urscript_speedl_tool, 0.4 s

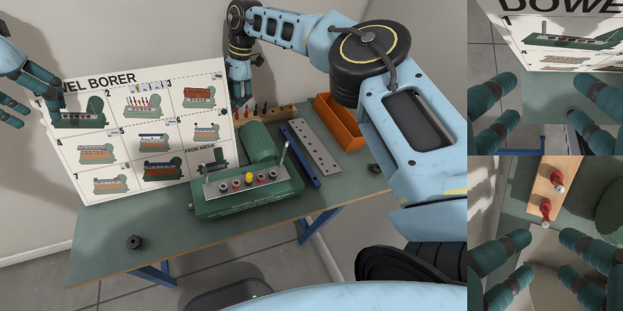R -3 385 514, -14 98 -10, 59 0 -80, 21, tips 18 -18 131, 19 19 131, -19 18 131, -19 -18 131. L -361 240 290, 0 100 0, 96 0 29, 45, tips 19 30 131, 19 -30 131, -19 -30 131, -19 30 131. Base. Head -17 52. Camera 1295, 0 79 61, 100 0 0

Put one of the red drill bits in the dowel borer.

speedl(in_tool([0.011, 0.002, 0.062, 0.00, 0.00, 0.00]), a=5) # right
rq_move(207) # right
set_thumb([0.000, 0.000, 0.000]) # right
set_index([0.000, 0.000, 0.000]) # right
set_middle([0.000, 0.000, 0.000]) # right
set_ring([0.000, 0.000, 0.000]) # right
speedl(in_tool([0.000, 0.000, 0.000, 0.00, 0.00, 0.00]), a=5) # left
rq_move(153) # left
set_thumb([0.000, 0.000, 0.000]) # left
set_index([0.000, 0.000, 0.000]) # left
set_middle([0.000, 0.000, 0.000]) # left
set_ring([0.000, 0.000, 0.000]) # left
set_base([0.000, 0.000, 0.000])
set_head([0.00, 0.00])
